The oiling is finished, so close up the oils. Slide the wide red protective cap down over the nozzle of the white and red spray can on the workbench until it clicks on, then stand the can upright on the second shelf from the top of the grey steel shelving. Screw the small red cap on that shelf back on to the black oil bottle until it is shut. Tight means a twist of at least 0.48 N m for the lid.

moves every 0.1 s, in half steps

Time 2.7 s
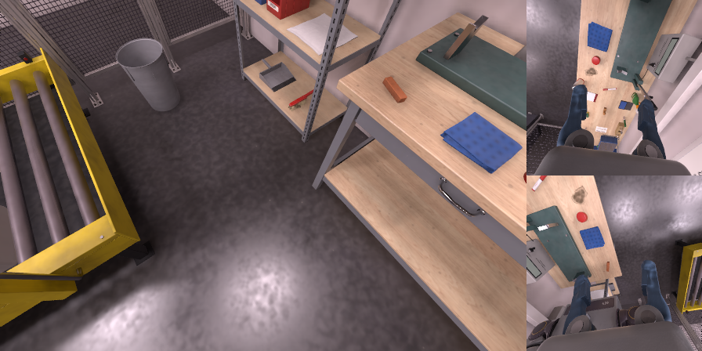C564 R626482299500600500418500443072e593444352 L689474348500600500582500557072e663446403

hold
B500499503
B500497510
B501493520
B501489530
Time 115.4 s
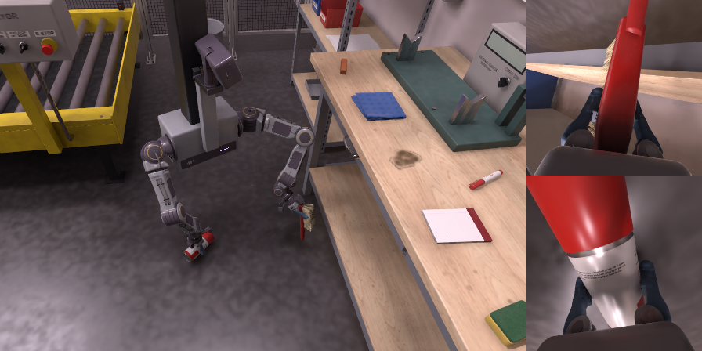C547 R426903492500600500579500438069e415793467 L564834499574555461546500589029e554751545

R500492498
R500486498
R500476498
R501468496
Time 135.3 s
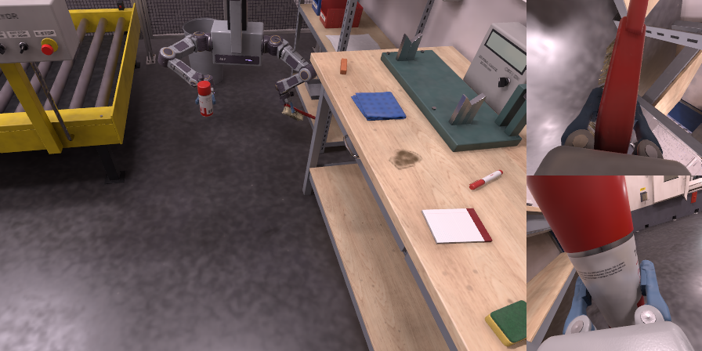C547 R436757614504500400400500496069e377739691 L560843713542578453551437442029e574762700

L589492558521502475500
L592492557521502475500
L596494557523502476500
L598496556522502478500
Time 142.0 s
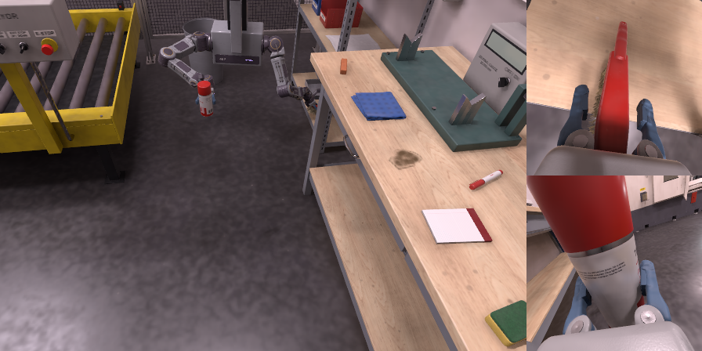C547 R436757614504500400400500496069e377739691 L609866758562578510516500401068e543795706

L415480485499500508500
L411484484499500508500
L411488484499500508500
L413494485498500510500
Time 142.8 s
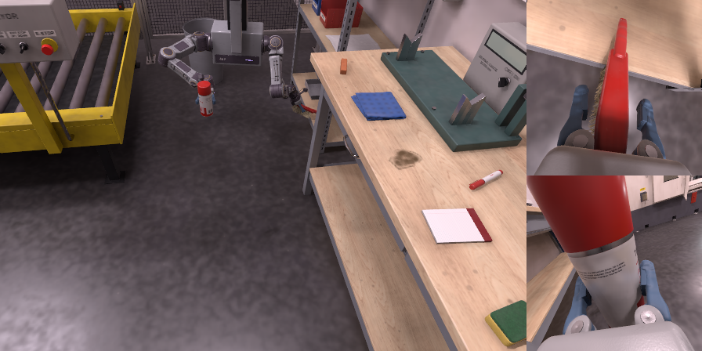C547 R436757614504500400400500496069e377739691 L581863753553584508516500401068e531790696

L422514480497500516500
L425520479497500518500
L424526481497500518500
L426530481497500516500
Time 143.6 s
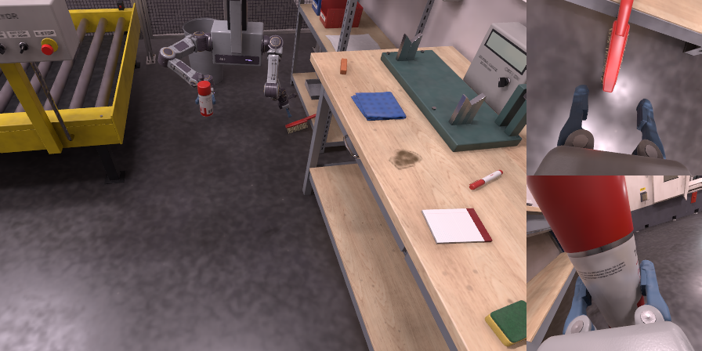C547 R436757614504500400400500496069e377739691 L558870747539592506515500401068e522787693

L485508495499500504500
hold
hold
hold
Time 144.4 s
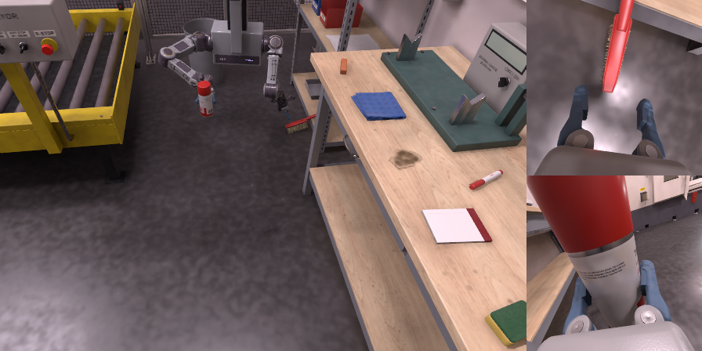C547 R436757614504500400400500496069e377739691 L558875747543590507516500401068e522789694

L533546508504498474500
L535548508505498472500
L537548509505498472500
L537546509505498472500
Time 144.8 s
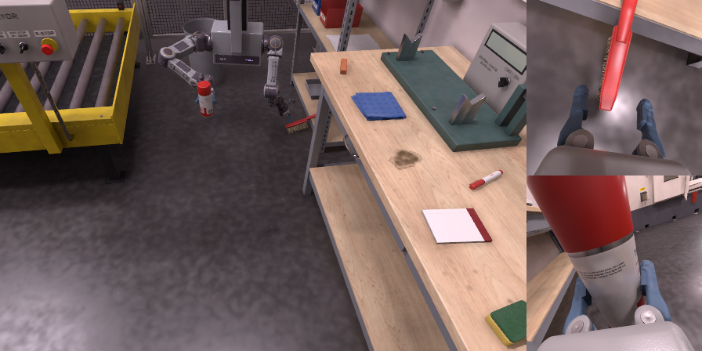C547 R436757614504500400400500496069e377739691 L564883749556582510517500402068e522794701

L533542506504498474500
L530538505502498476500
L524530504501498480500
L518524503502500486500
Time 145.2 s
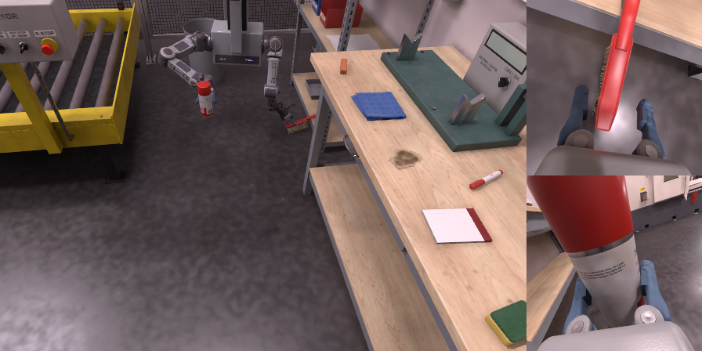C547 R436757614504500400400500496069e377739691 L569889750566574512519500402068e523800709

L510514500501500492500
L504506499
hold
hold
hold
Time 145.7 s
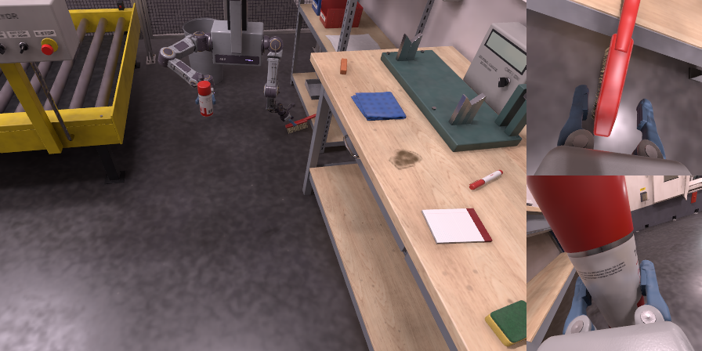C547 R436757614504500400400500496069e377739691 L570890750568572513518500402068e523801712

L506506503500498498500
L511512506501498494500
L521522508502496490500
L527528509502496486500
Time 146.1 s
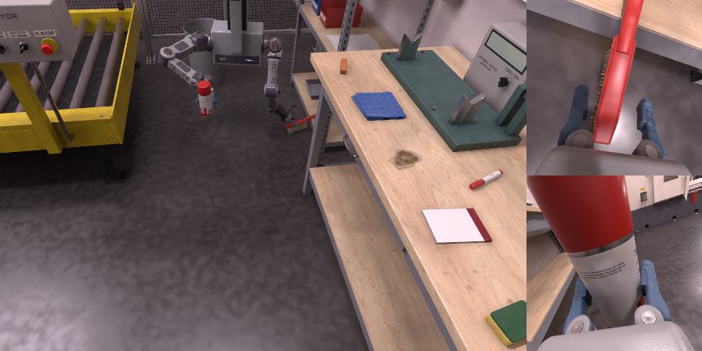C547 R436757614504500400400500496069e377739691 L572893751570570514520500402068e523802715

L529530509502496486500
L525528508502496488500
L519522505502496490500
L514516502501496492500
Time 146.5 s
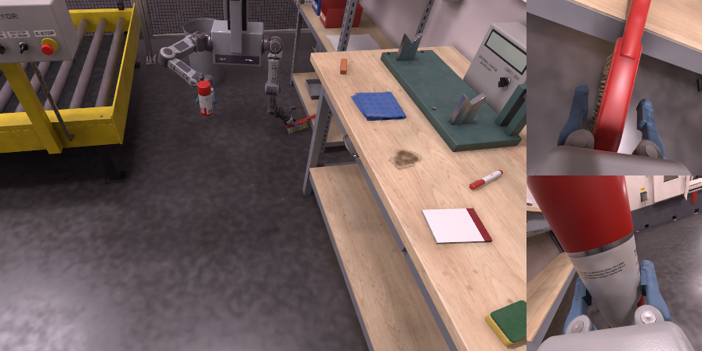C547 R436757614504500400400500496069e377739691 L577897752575564517522500403068e525806726

hold
hold
L500502500
hold
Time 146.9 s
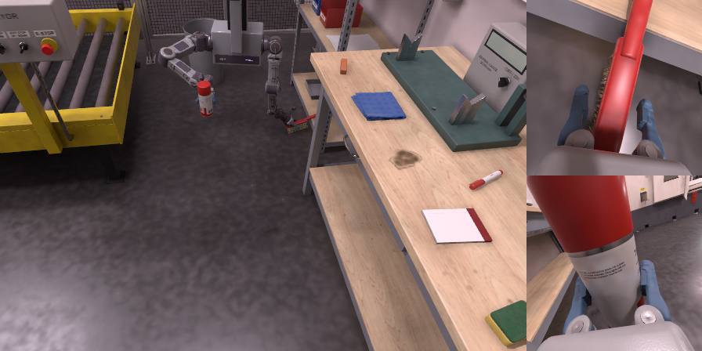C547 R436757614504500400400500496069e377739691 L577898752576563518523500403068e526807730

hold
hold
L502504498499502504500
L502506498499502508500
L504512499498502512500
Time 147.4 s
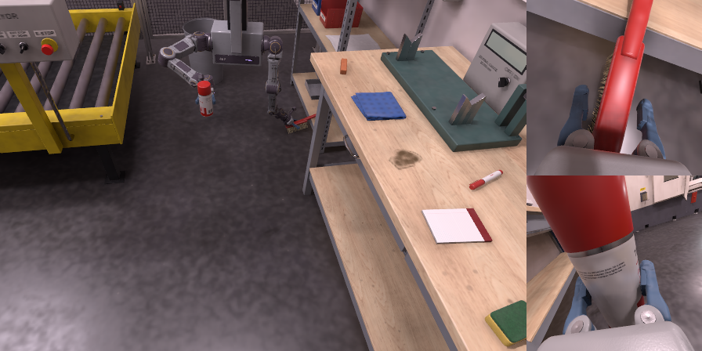C547 R436757614504500400400500496069e377739691 L577899752575564517522500403068e526806730

L506514499498502514500
L506516501497504516500
L504516499497504516500
L502512498498502514500
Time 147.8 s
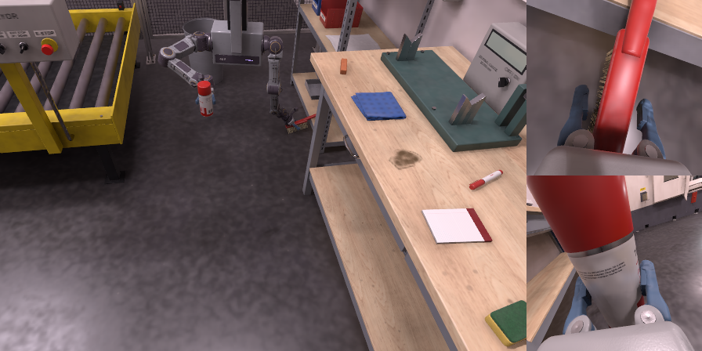C547 R436757614504500400400500496069e377739691 L578901752569571515521500402068e528806728

L502510498498502510500
hold
hold
hold
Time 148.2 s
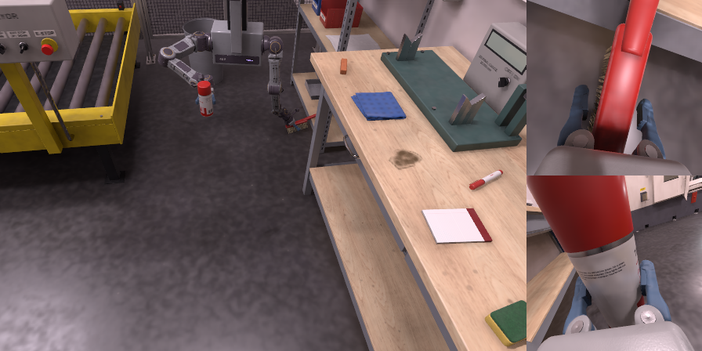C547 R436757614504500400400500496069e377739691 L579902752566574514520500402068e529806728

hold
L500500500500500500460
L500500498500500500460
L500500498500500500460
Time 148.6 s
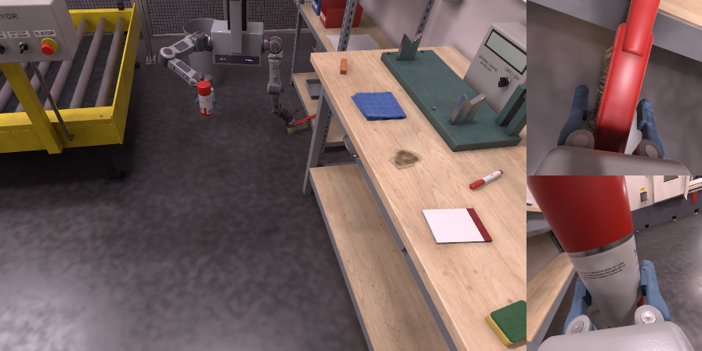C547 R436757614504500400400500496069e377739691 L579902752566574514520500402066e529806728

L500500500500500500460
L498500500500500500465
hold
hold
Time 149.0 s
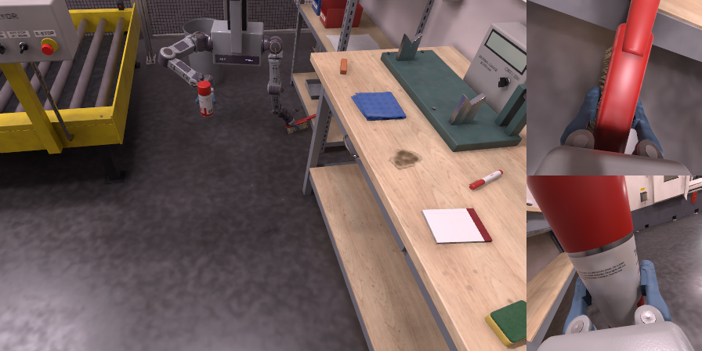C547 R436757614504500400400500496069e377739691 L579902752566574514520500402032e529806728

hold
hold
hold
L500500500500500500493
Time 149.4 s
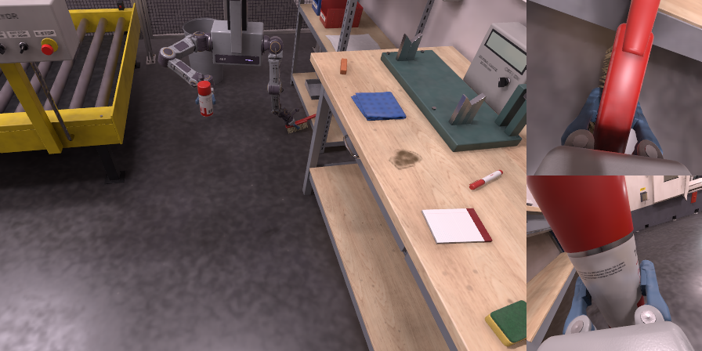C547 R436757614504500400400500496069e377739691 L579902752566574514520500402029e529806728

hold
hold
hold
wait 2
L498490498
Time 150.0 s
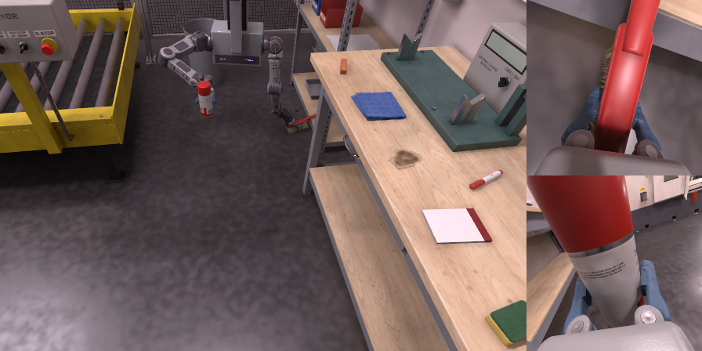C547 R436757614504500400400500496069e377739691 L578902752566574514520500402029e529806728

L494476497500500502500
L492458497499500504500
L490444496499500504500
L492434497499500504500
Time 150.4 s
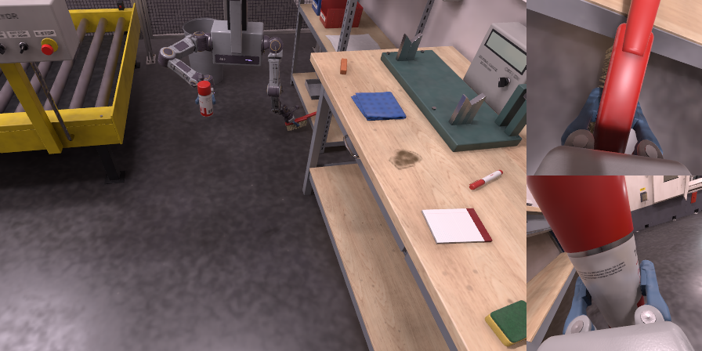C547 R436757614504500400400500496069e377739691 L577895752564575513519500402029e528804718

L494432497499500504500
R500500500 L498432500499502508500e507470438
L504434503498502510500
L513430504498502514500
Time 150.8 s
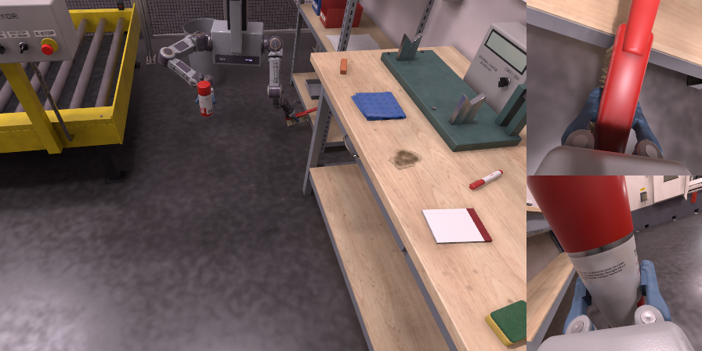C547 R436757614504500400400500496069e377739691 L576884752561579511519500402029e528798707

L523428506498500514500
L533428506497500516500
L542434505497500516500
L548446506497502518500
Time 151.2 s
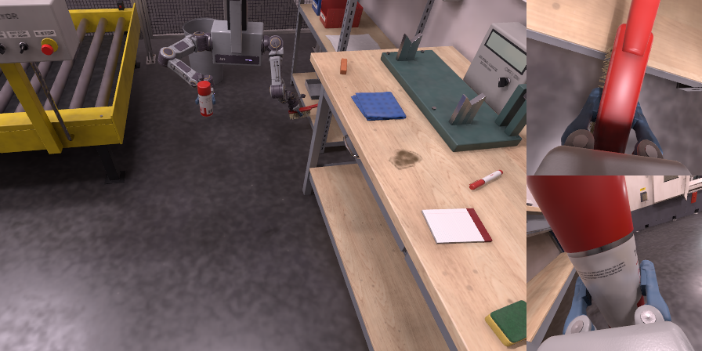C547 R436757614504500400400500496069e377739691 L581873753553584510518500402029e532793700

L550458507497502516500
L552472507498502514500
L551484509498502512500
L553494509498502510500
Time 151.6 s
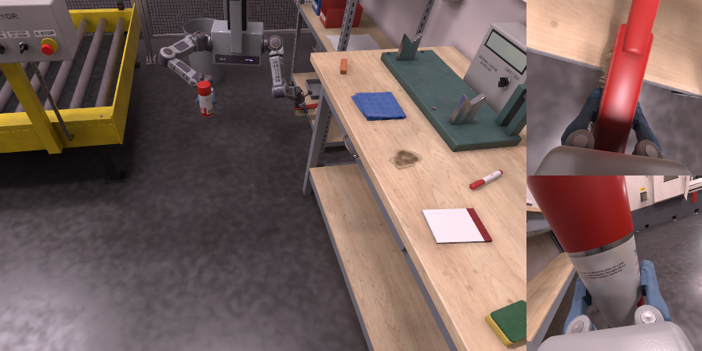C547 R436757614504500400400500496069e377739691 L590869755546589508517500401029e536792700

L555500510499500508500
L561502511499500506500
L565502513499500506500
L567502512499502506500
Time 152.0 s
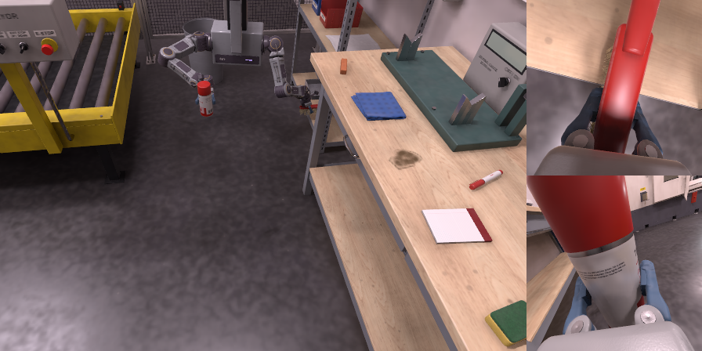C547 R436757614504500400400500496069e377739691 L600869757542591507517500401029e540796705

L569502512499502506500
L569504510499502506500
L571506510499500506500
L570506508499500506500
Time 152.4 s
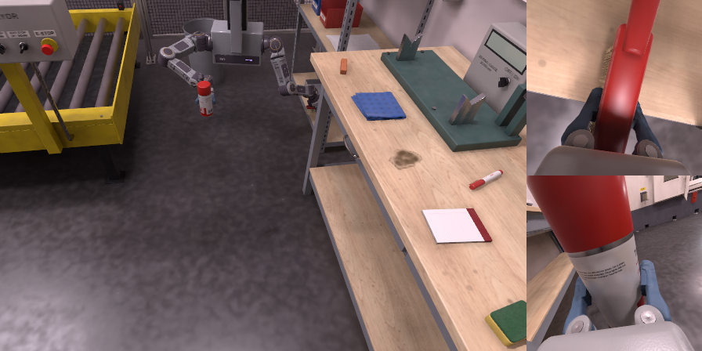C547 R436757614504500400400500496069e377739691 L612871759538592506516500401029e547798713

L568508508499502506500
L565512509499502506500
L565514511
L565520511500500502500
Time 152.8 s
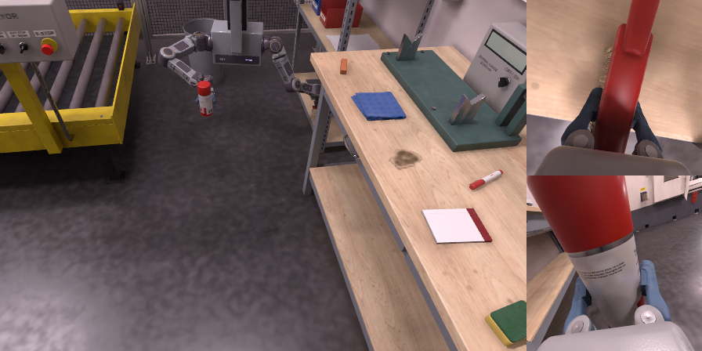C547 R436757614504500400400500496069e377739691 L623873760535594505516500401029e557797723

L563524509
L552528507
L538530505
L522530502
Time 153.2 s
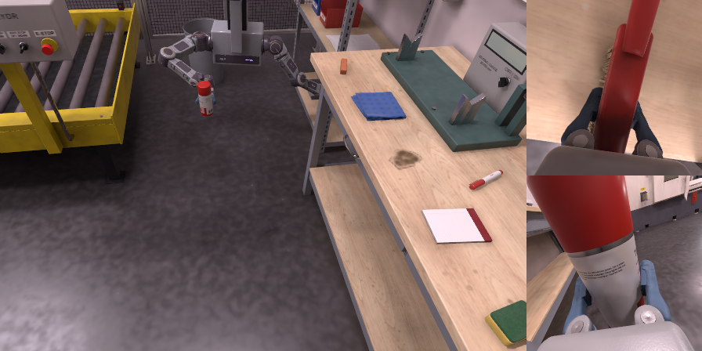C547 R436757614504500400400500496069e377739691 L631879762534594506516500401029e566794734

L510526500
L504516499
hold
hold
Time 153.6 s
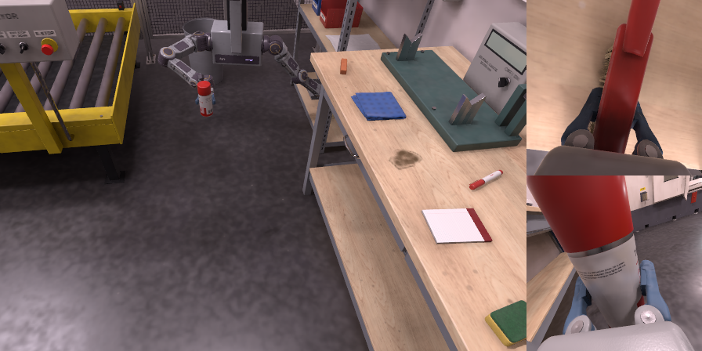C547 R436757614504500400400500496069e377739691 L632881762535594505516500401029e568792740

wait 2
L500502498500500500540
L500502498500500500540
L500502498500500500540
L500502500500500502540
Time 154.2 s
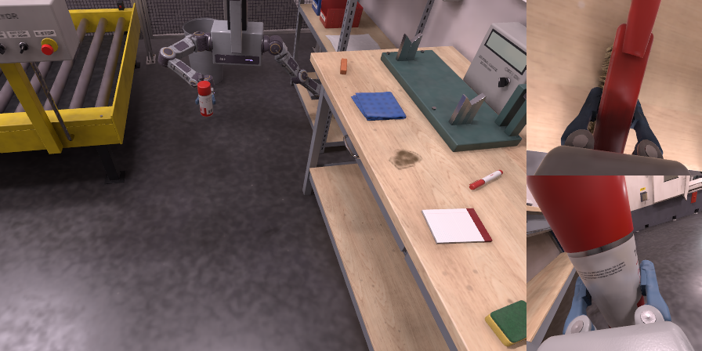C547 R436757614504500400400500496069e377739691 L632881762535593506516500401035e568792740

L500500500500500502537
hold
hold
hold
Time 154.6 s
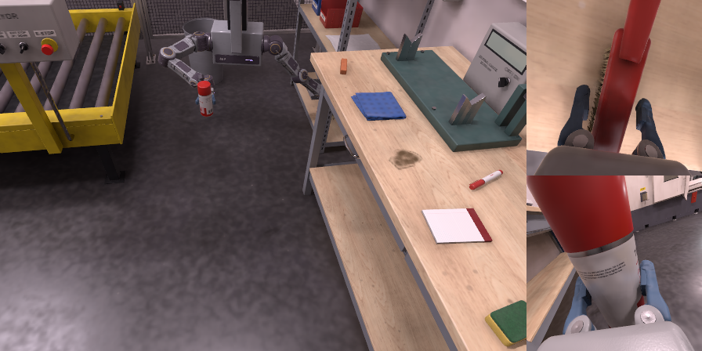C547 R436757614504500400400500496069e377739691 L632881762535594506516500401070e569792741

hold
hold
hold
hold
L496492499
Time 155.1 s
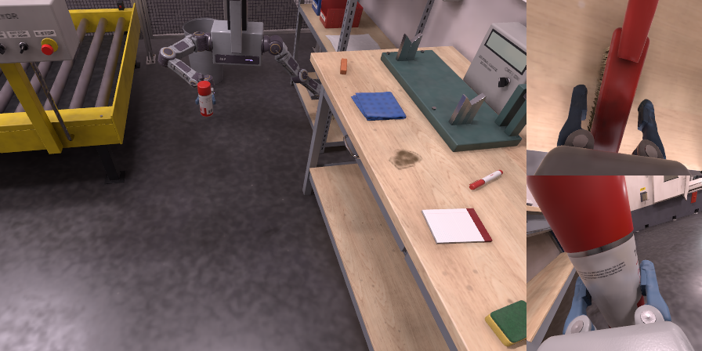C547 R436757614504500400400500496069e377739691 L632881762535594505516500401072e569792741

L492480499
L486466498
L481454495
L479446494
